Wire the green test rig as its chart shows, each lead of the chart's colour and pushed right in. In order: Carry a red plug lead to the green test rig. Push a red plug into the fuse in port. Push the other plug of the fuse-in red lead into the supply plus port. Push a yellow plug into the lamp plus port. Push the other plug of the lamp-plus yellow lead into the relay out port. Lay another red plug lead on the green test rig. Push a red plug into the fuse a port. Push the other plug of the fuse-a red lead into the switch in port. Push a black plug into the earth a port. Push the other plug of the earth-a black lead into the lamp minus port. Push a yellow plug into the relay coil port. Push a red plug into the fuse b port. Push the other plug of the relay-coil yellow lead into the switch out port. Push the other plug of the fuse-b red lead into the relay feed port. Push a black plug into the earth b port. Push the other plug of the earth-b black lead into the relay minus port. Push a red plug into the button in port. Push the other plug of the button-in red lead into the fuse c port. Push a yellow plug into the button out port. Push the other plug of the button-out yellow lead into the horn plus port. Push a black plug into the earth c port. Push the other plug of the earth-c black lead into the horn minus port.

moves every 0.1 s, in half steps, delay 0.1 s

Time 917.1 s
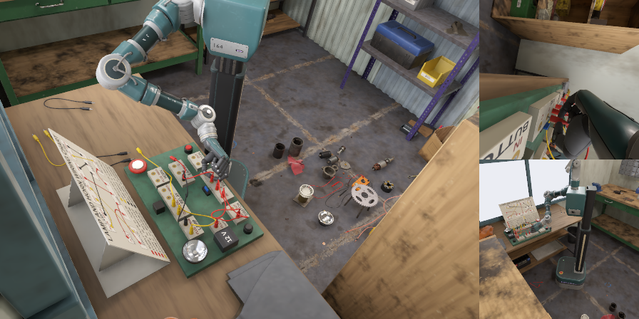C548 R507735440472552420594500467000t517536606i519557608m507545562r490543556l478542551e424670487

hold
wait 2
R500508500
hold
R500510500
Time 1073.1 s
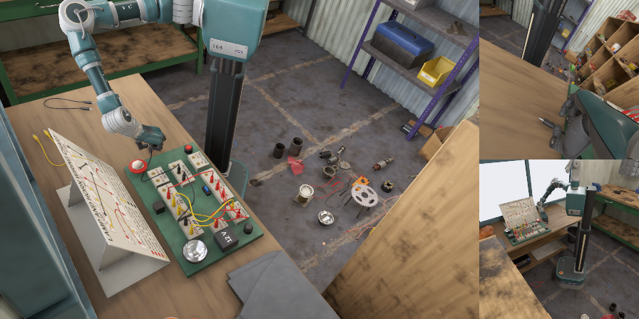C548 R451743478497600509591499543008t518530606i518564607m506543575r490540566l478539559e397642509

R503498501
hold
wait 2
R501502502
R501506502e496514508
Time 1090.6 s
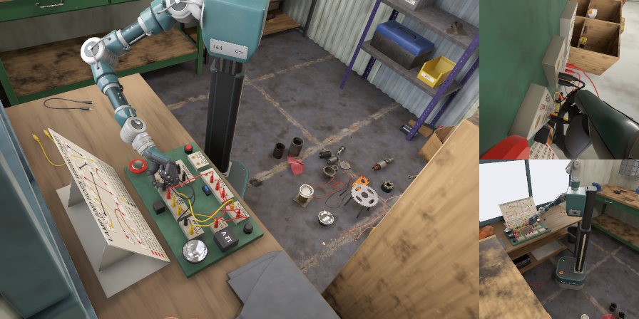C548 R470735426509545411600495507000t516536605i519556608m506545563r490543556l478542551e401686531

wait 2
R500510500
hold
R501512502
hold
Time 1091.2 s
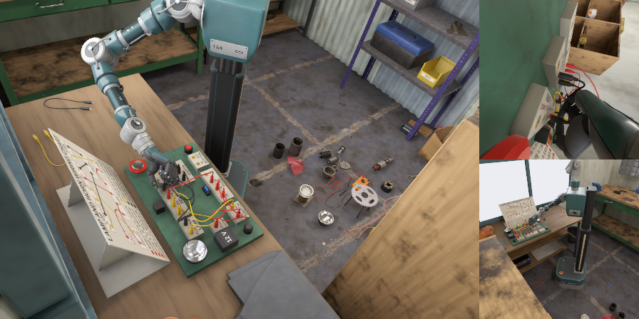C548 R470735426509545411600495507000t515537605i519556608m506545563r490543556l478542551e401686531

hold
R500510500
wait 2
R500512500
R500514500
hold
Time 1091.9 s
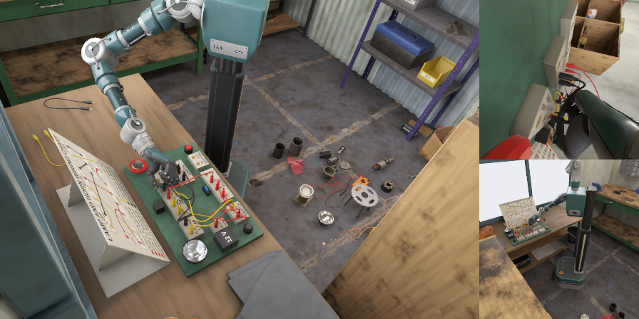C548 R470735426509545411600495507000t515537605i519556608m506545563r490543556l478542551e401686531

R498514501
hold
hold
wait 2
R499514503
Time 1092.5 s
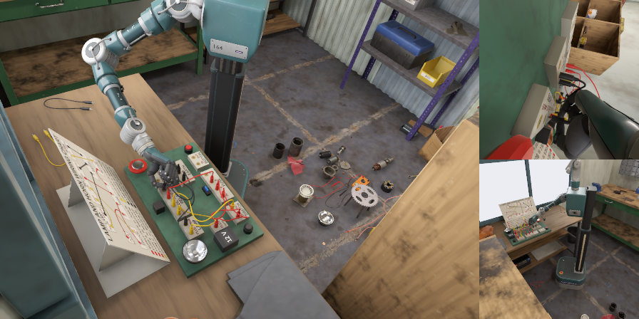C548 R470735426509545411600495507000t515537604i519556608m506545563r490543556l478542551e401687531

hold
hold
hold
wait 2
R500514500
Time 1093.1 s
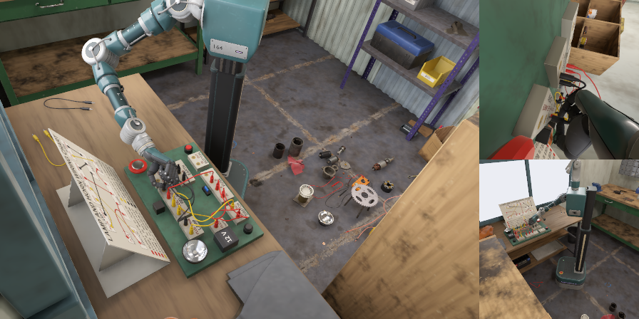C548 R470736426509545411600495507000t515537604i519556608m506545563r490543556l478542551e401687532

R501516502
hold
hold
hold
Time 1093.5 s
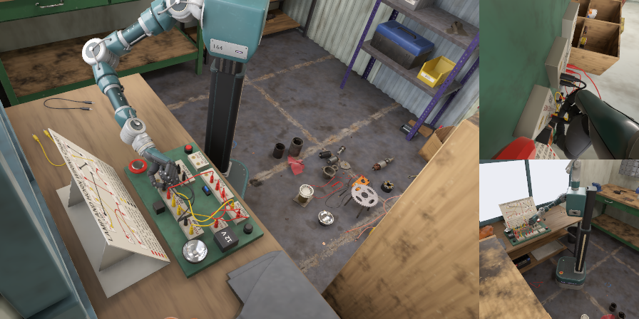C548 R470736426509545411600495507000t514537604i519556608m506545563r490543556l478542551e402687532

hold
hold
R500516500
hold
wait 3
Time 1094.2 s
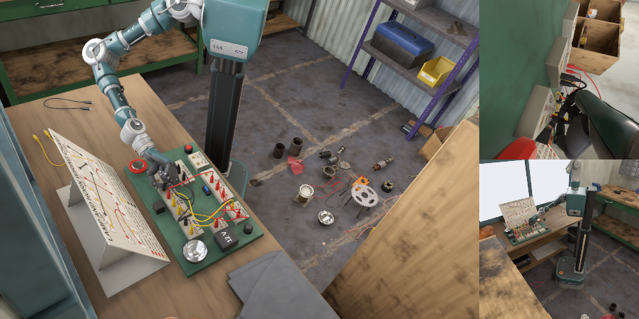C548 R470736426509545411600495507000t514537604i519556608m506545563r490543556l478542551e402687532

hold
hold
R499516503
R498518501
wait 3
